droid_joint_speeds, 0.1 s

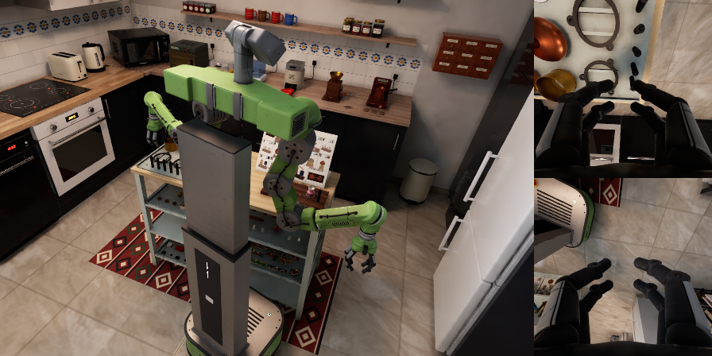R joints 70 -17 25 108 108 154 106, 151 -498 92, -9 -4 -100, 43 -90 0, 31, tips 18 -24 147, 18 23 146, -18 24 147, -18 -24 146. L joints 78 28 25 57 129 134 68, 187 731 169, 0 8 -100, -96 -27 -2, 25, tips 19 20 147, 18 -21 146, -18 -21 147, -18 20 146. Torso joints 819. Base. Camera -802 -678 1109, 68 46 -58, 59 -81 6

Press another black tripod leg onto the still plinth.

[0.00, 0.01, 0.00, -0.01, 0.00, 0.00, 0.00, 0.76, 0.000, 0.000, 0.000, 0.000, 0.000, 0.000, 0.000, 0.000, 0.000, 0.000, 0.000, 0.000, 0.19, 0.49, -0.62, -0.40, 0.55, -0.95, 0.46, 0.79, 0.000, 0.000, 0.000, 0.000, 0.000, 0.000, 0.000, 0.000, 0.000, 0.000, 0.000, 0.000, 0.000, 0.000, 0.000, 0.00]
